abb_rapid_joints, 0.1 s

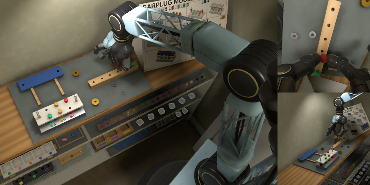R joints 6 11 3 107 -1 59 3, 638 -40 106, 5 -1 -100, 99 -11 5, 9, tips 0 -17 175, 30 97 175, 0 15 177, -30 96 175. Torso joints 260. Camera 187 508 1108, 25 -44 -86, -74 -66 12
MoveAbsJ [6.2,11.0,2.7,107.1,-0.9,58.9,2.9], vmax, fine, tool0;
g_MoveTo 9.2;
Set_thumb [0.0,-17.5,175.4];
Set_index [30.3,96.9,175.2];
Set_middle [0.0,15.0,177.4];
Set_ring [-30.3,96.4,175.5];
Set_torso [259.8];

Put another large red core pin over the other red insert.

MoveAbsJ [4.2,11.7,4.4,105.5,-1.2,59.8,2.3], vmax, fine, tool0;
g_MoveTo 0.0;
Set_thumb [0.0,-8.5,172.2];
Set_index [30.3,94.4,175.7];
Set_middle [0.0,2.1,172.4];
Set_ring [-30.3,94.9,175.8];
